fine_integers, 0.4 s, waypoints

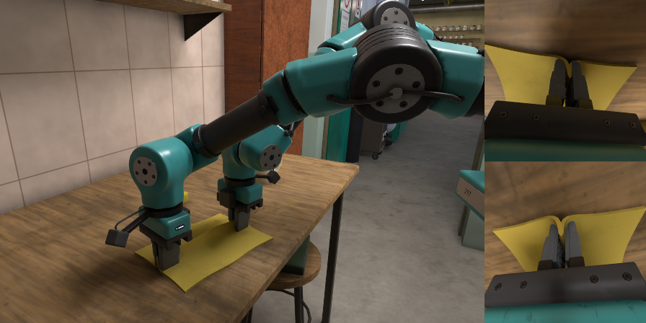R 722 60 16, 2 1 -100, -84 54 -1, 5. L 830 222 16, 1 0 -100, 83 -56 0, 6. Camera 596 718 382, 17 -94 -31, -98 -18 0
72226,5978,1628,-15023,27404,-22,549,82992,22212,1632,27696,14816,114,572

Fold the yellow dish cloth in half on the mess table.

72133,5951,3134,-14949,27253,-639,438,82945,22254,3136,27342,14628,403,468
